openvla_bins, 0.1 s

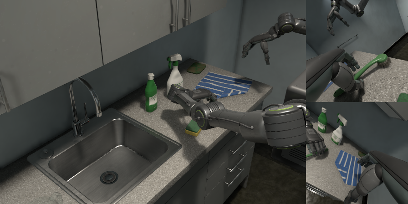R 547 -231 1767, 2 83 55, -75 -35 56, 114, tips 18 -13 147, 25 124 148, 5 125 149, -15 125 145, -33 123 122. L 304 36 1777, 44 66 61, -77 62 -12, 40, tips 18 -27 148, 25 -85 149, 5 -85 149, -15 -85 145, -33 -88 130. Camera 1963, -2 -83 -55

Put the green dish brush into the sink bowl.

128 128 128 128 128 128 255 128 128 128 128 128 128 128 128 128 128 128 128 128 128 128 128 128 128 128 128 128 90 128 128 128 128 128 128 128 128 128 128 128 128 128 128 128
